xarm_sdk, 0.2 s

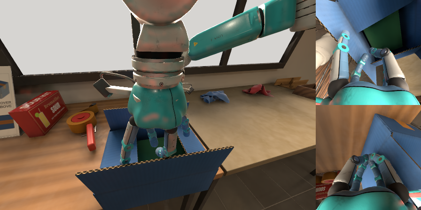R 459 -144 118, -27 28 -92, -78 50 38, 0, tips 0 -5 123, 5 0 123, 0 5 123, -5 0 123. L 292 -60 180, 1 1 -100, 97 24 2, 6, tips 0 10 123, 62 0 128, 0 -9 123, -73 0 123. Base. Head -16 30. Camera 163 -25 346, 83 -24 -50, -27 -96 0
right.set_servo_cartesian([458.8, -144.1, 117.9, 157.8, 4.8, -124.3])
right.set_gripper_position(0)
right.move_thumb(0.0, -4.5, 123.3)
right.move_index(5.2, 0.0, 123.2)
right.move_middle(0.0, 4.8, 122.8)
right.move_ring(-5.3, 0.0, 123.1)
left.set_servo_cartesian([291.7, -60.0, 179.8, 179.1, -0.2, 103.7])
left.set_gripper_position(40)
left.move_thumb(0.0, 10.3, 123.3)
left.move_index(61.7, 0.0, 128.3)
left.move_middle(0.0, -8.9, 122.7)
left.move_ring(-72.8, 0.0, 123.5)
base.move(0.0, 0.0, 0.0)
head.move(-15.9, 30.0)

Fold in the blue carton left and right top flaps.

right.set_servo_cartesian([458.7, -144.1, 117.5, 157.8, 4.8, -124.3])
right.move_thumb(0.0, 26.8, 95.7)
right.move_index(-34.9, 0.0, 79.6)
right.move_middle(0.0, -34.6, 80.3)
right.move_ring(34.9, 0.0, 79.5)
left.set_servo_cartesian([292.8, -60.2, 179.3, 179.1, -0.1, 103.2])
left.set_gripper_position(71)
left.move_index(61.7, 0.0, 127.8)
left.move_middle(0.0, -14.0, 125.3)
left.move_ring(-72.3, 0.0, 123.4)
base.move(0.1, 0.0, 0.0)
